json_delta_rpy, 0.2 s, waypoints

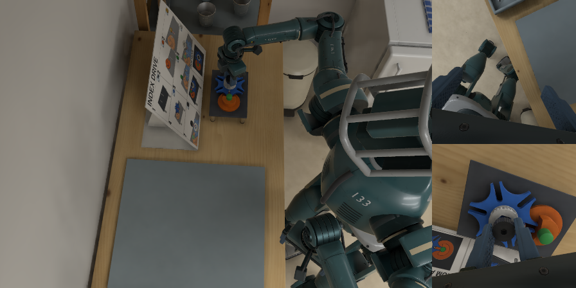R 206 -550 106, 0 0 -100, -15 99 0, 28. L 273 117 289, 0 0 -100, 50 -87 0, 110. Base. Camera 606 315 1460, -18 -42 -89, -94 34 3

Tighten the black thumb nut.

{"right": {"position": {"x": -1.0, "y": 0.3, "z": -2.0}, "rotation": {"roll": 0.0, "pitch": 0.0, "yaw": -9.5}, "grip": 0.20}, "left": {"position": {"x": -0.3, "y": -0.4, "z": 0.1}}}
